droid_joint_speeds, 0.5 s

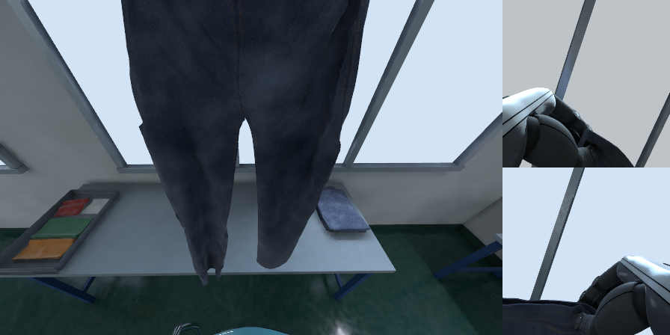R joints 130 46 -73 94 82 -74 64, 463 -163 1095, 46 43 -78, 88 -8 47, 0, tips 15 43 122, 21 57 125, 4 56 124. L joints 151 55 -114 94 127 -38 65, 463 174 1094, 20 -89 -41, -97 -14 -18, 0, tips 15 -42 122, 20 -55 125, 4 -55 125. Torso joints 747. Base. Head 0 40. Camera 88 3 1014, 77 0 -64, 0 -100 0

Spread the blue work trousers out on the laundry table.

[0.02, 0.00, 0.00, 0.03, 0.00, -0.02, 0.03, 1.00, 0.000, 0.000, 0.000, 0.000, 0.000, 0.000, 0.000, 0.000, 0.000, 0.03, 0.03, 0.00, 0.03, -0.01, -0.01, 0.01, 1.00, 0.000, 0.000, 0.000, 0.000, 0.000, 0.000, 0.000, 0.000, 0.000, 0.000, 0.005, -0.003, 0.000, 0.00, 0.00]
